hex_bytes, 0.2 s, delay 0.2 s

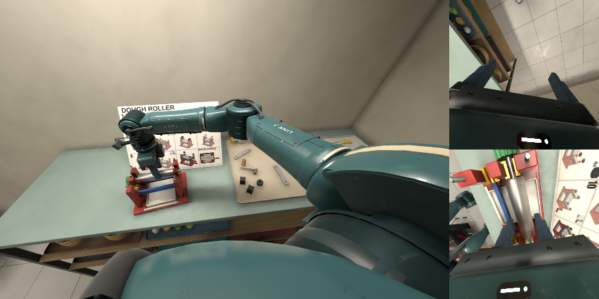R -249 442 354, 0 100 0, -26 0 97, 42. L -486 309 -89, 0 100 0, -48 0 -88, 110. Base. Head -31 43. Camera 562, 0 69 73, 100 0 0

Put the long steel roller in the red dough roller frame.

5F68A771B79D7EE827945800800800800800800000800800800800800
